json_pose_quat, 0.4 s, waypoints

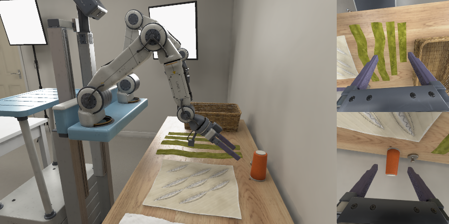R 826 -156 989, 78 4 -63, -7 100 -2, 80. L 578 199 1104, 0 0 -100, 0 100 0, 80. Camera 713 -944 1374, -18 94 -28, 98 18 -1
{"right": {"position": [0.826, -0.156, 0.989], "rotation": [0.430, -0.037, 0.902, 0.006], "gripper": 0.080}, "left": {"position": [0.578, 0.199, 1.104], "rotation": [0.000, 0.000, 1.000, 0.000], "gripper": 0.080}}

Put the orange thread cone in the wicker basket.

{"right": {"position": [0.938, -0.151, 0.905], "rotation": [0.461, -0.025, 0.887, 0.011]}, "left": {"position": [0.578, 0.198, 1.104]}}
